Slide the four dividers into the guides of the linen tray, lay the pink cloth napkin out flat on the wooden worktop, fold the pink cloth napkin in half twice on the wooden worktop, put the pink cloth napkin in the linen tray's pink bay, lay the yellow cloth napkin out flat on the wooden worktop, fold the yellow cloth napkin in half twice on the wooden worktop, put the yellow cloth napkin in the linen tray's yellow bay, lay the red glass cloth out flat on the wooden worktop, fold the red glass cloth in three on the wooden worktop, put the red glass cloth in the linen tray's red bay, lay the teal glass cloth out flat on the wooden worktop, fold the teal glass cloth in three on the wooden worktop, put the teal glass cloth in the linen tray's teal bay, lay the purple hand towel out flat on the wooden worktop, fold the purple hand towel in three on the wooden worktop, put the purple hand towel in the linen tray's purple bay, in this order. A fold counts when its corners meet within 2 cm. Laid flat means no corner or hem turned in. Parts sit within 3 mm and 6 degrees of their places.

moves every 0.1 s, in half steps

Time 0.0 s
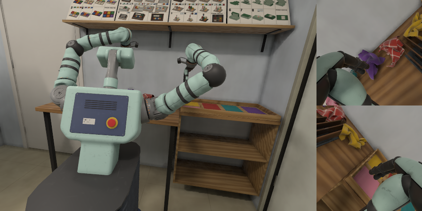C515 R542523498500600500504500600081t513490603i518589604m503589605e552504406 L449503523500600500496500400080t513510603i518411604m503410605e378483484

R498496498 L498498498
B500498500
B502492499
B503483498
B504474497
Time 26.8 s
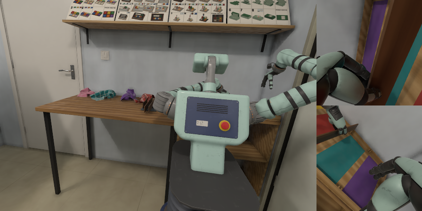C515 R671523499500600500514500599081t513490603i518589604m503589605e671504406 L638563567520584551403510521001t512469604i517456605m504455605e541546525

hold
hold
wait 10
L498496498502498502500
L500496498502496504500
L500496496501496506500
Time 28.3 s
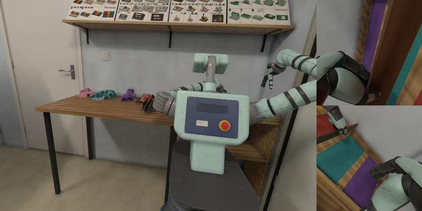C515 R671523499500600500514500599081t513490603i518589604m503589605e671504406 L638563567518583552402509520001t512469604i517456605m504455605e542545525

L500496496501496506500
L500496496502496504500
L500496496502496504500
L500496498503496506500
hold
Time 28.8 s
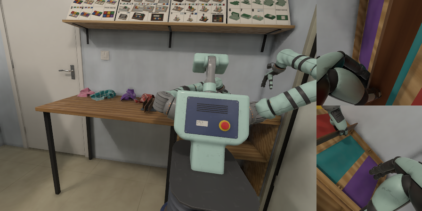C515 R671523499500600500514500599081t513490603i518589604m503589605e671504406 L638563567512583554401503516001t512469604i517456605m504455605e545543523

L498496496500498502500
hold
hold
hold
L498498498
L498500498
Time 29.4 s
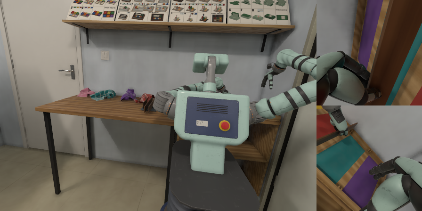C515 R671523499500600500514500599081t513490603i518589604m503589605e671504406 L638563567510583554401502515001t512469604i517456605m504455605e545542523

L498502496t501486495i500508497m500504499
L496504497
L496504497
L498504496
L498506496
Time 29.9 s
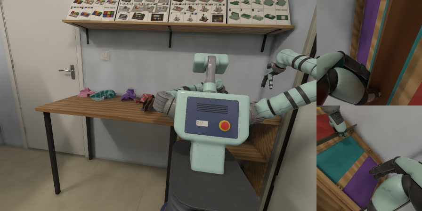C515 R671523499500600500514500599081t513490603i518589604m503589605e671504406 L638565567510583554401502515001t512469604i518455605m503454606e545544523

L498506496
L496504497
hold
L498498498
hold
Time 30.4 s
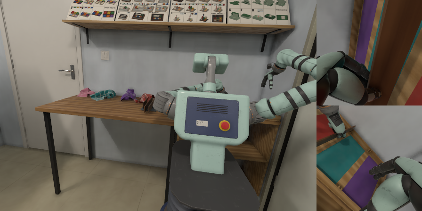C515 R671523499500600500514500599081t513490603i518589604m503589605e671504406 L638567567510583554401502515001t512469604i518455605m503454606e545545523

L498496496
hold
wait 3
L498496498500500498500
L498496498500500496500
L498496496502498496500t502486495i498509496m501505497
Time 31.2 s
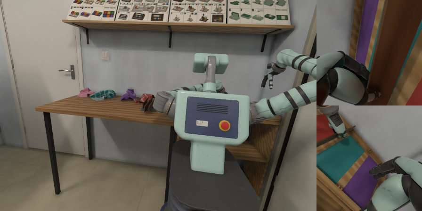C515 R671523499500600500514500599081t513490603i518589604m503589605e671504406 L639567567511583554401503515001t512469604i518455605m503454606e544545523

L498496496502498496500
hold
L496498498502500498500i500508497
L496500498
L498502496504500500500
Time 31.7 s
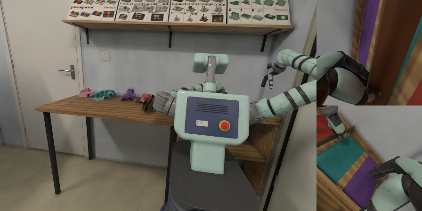C515 R671523499500600500514500599081t513490603i518589604m503589605e671504406 L639568567513582555401506515001t512469604i517455605m504454605e543546524

hold
L498498496
hold
hold
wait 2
L496496497
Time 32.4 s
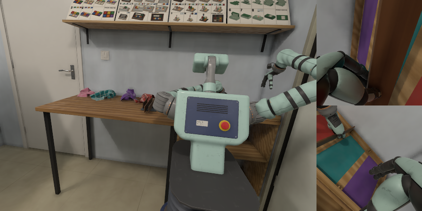C515 R671523499500600500514500599081t513490603i518589604m503589605e671504406 L639568567513582556401505515001t512469604i518455605m504454605e543547524

L494496497502500502500
hold
L495496495500500502500
L495498495502500502500t503486495
L495500495
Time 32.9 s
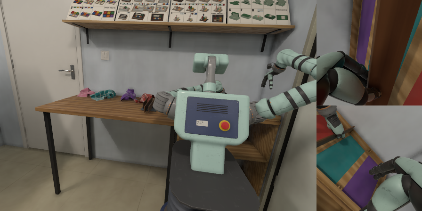C515 R671523499500600500514500599081t513490603i518589604m503589605e671504406 L638569567511581558401503515001t512469604i518455605m504454605e542546524

L496494497500500500500
hold
hold
hold
hold
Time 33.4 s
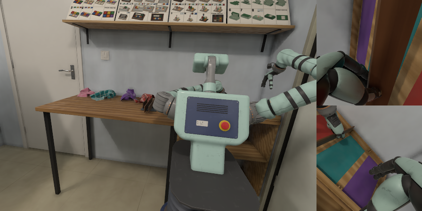C515 R671523499500600500514500599081t513490603i518589604m503589605e671504406 L638568567511581557401503515001t513469604i518455605m504454605e542546524

hold
L498496498502500498500
hold
L496494498500500496500
L494494499499500494500
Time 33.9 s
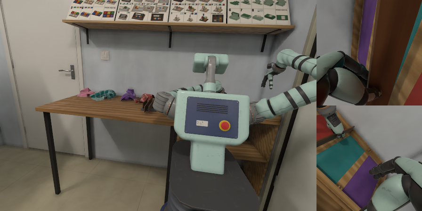C515 R671523499500600500514500599081t513490603i518589604m503589605e671504406 L638568567513581557401506515001t513469604i518455605m504454605e542547525

L494494499501500492500
L496494500501500492500
L496494500499500494500
L496494500499500494500
L496496500499500494500
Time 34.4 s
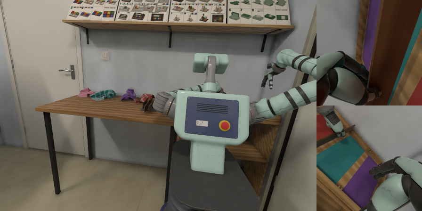C515 R671523499500600500514500599081t513490603i518589604m503589605e671504406 L638567568518580557402512515001t513469604i518455605m504454605e539549526

hold
hold
hold
L498498498
L498500498502500502500
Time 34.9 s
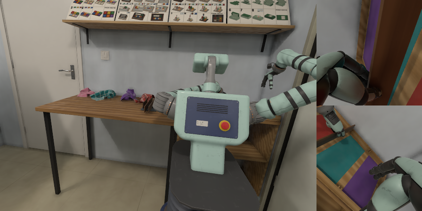C515 R671523499500600500514500599081t513490603i518589604m503589605e671504406 L638568568519580557402513515001t513469604i518455605m504454605e539549526

L500504498502500504500
L500504498503500506500
L500504498503500506500
L500506498503500506500
L500506498
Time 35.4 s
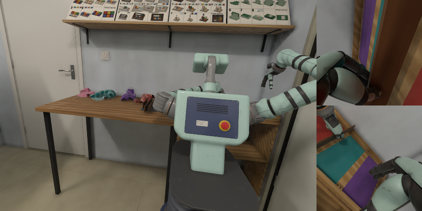C515 R671523499500600500514500599081t513490603i518589604m503589605e671504406 L638570567515579559401507515001t513469604i518455605m504455605e540549525

L498506498
L498506498
L498506498502500502500
L498506498
L498506500m499504499
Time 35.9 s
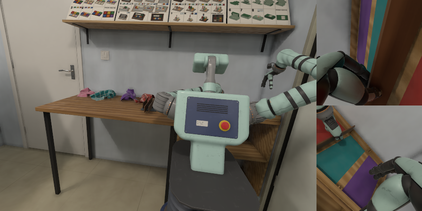C515 R671523499500600500514500599081t513490603i518589604m503589605e671504406 L638572567514579560401506515001t513469604i518455605m504455605e540550525

L498506500
L496506498502500500500
L496506498
L498502498
hold
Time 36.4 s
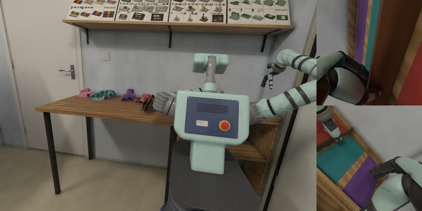C515 R671523499500600500514500599081t513490603i518589604m503589605e671504406 L638574567514578560401506515001t513469604i518455605m503454606e540551525

hold
hold
L498498498
Lt501486495m501505497
L500500496
L500502498
